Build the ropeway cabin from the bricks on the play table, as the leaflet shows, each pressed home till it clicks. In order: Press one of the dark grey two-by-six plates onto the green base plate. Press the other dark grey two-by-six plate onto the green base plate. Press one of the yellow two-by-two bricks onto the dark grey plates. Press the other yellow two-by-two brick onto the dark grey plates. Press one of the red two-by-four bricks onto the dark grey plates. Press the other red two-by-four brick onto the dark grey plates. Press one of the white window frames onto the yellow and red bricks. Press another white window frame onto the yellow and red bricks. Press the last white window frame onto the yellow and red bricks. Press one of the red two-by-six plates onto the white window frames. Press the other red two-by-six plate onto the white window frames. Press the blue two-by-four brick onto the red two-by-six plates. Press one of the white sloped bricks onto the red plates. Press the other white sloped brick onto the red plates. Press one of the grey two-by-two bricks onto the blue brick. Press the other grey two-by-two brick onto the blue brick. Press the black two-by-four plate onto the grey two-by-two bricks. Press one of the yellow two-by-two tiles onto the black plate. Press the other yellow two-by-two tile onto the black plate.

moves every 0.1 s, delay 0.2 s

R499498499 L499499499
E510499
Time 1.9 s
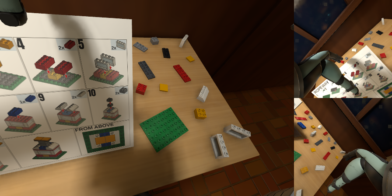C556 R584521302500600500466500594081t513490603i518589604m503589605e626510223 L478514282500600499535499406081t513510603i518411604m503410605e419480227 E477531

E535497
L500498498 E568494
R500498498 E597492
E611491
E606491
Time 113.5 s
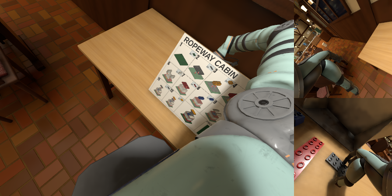C565 R591646354500600500414500448017t514519591i514558592m506537554e600552318 L453527312500600500550500413081t513510603i518411604m503410605e414484235 E470555

R511491492500521500500
R515495489500529500500
R518497487500536501500
R519497486500540501500
R521498486500541500500
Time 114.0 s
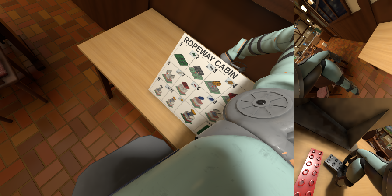C565 R597642350500600500401500483016t514519591i514558592m506537554e606545312 L453527312500600500550500413081t513510603i518411604m503410605e414484235 E470555

R521498487501541500500
R520499488501538500500
R518500488500533500500i501496498
R513501491500524500500t500503499i501494498
R508502494501515500500t500504499
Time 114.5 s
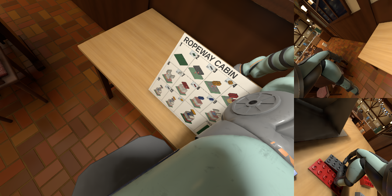C565 R608642344500600500417500555015t514519591i514557592m506537554e614536302 L453527312500600500550500413081t513510603i518411604m503410605e414484235 E470555

R504503497501508500500
R501503498
hold
hold
hold
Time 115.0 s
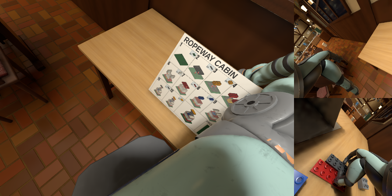C565 R612644342500600500430500571014t513521589i514558592m506537554e615534300 L453527312500600500550500413081t513510603i518411604m503410605e414484236 E470555

R499497499
R499493499
R499490499
R500488498t500503500i500497500
R501491496500498500500t501500501i500500502m499499508
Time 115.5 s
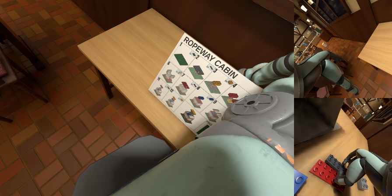C565 R612642342500600500430500571010t514523590i515552590m506537554e614533299 L453527312500600500550500413081t513510603i518411604m503410605e414484235 E470555

R499500499500500500500t501503501i500497502
Rt500503501i500496501
Rt500504500i500495500
Rt500504500i501495500
Rt500504500i501495500
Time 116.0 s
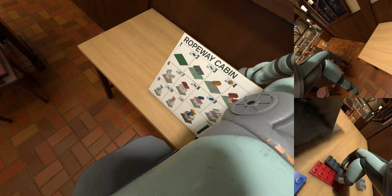C565 R611641342500600500430500571004t515526591i515549592m505536562e615532299 L453527312500600500550500413081t513510603i518411604m503410605e414484235 E470555

Ri501495499
Rt500501500i499503500
R500499501500499500500t500494500i498512500
R499499503500498500500t499488501i497517500
Rt499484500i498519499
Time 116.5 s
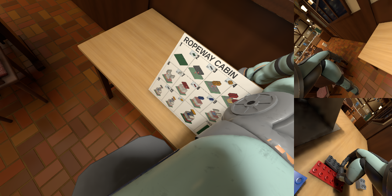C565 R611641342500600500430500571000t515530591i516545592m505536562e615532299 L453527312500600500550500413081t513510603i518411604m503410605e414484235 E470555

Rt499487500
R500499499t499491500
R500500499t499496499
R500501499
R499503499
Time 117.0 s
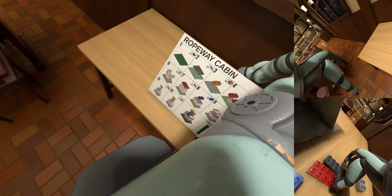C565 R611641343500600500428500570026t513513591i513566591m505536562e614533299 L453527312500600500550500413081t513510603i518411604m503410605e414484235 E470555

R499503499
R499503499
R498502500
R497500502
R496499503
